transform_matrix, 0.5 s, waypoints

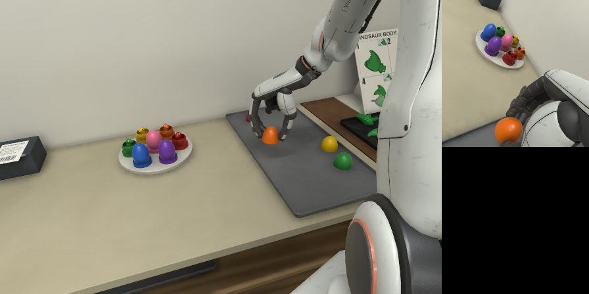R 542 -294 105, -2 0 -100, 94 35 -1, 37, tips 21 36 176, 34 95 178, 9 94 178, -14 61 79, -31 59 72. Base. Camera 42 215 521, 70 -47 -55, -59 -81 -6
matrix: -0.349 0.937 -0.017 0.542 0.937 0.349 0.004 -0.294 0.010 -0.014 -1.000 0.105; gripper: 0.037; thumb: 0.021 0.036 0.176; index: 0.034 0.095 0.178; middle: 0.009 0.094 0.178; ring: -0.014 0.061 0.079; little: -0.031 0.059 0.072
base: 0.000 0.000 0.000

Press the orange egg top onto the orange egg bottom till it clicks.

matrix: -0.298 0.955 -0.001 0.722 0.955 0.298 -0.002 -0.195 -0.002 -0.002 -1.000 0.104; gripper: 0.022; thumb: 0.022 0.048 0.174; index: 0.033 0.088 0.177; middle: 0.009 0.090 0.176; little: -0.030 0.059 0.072
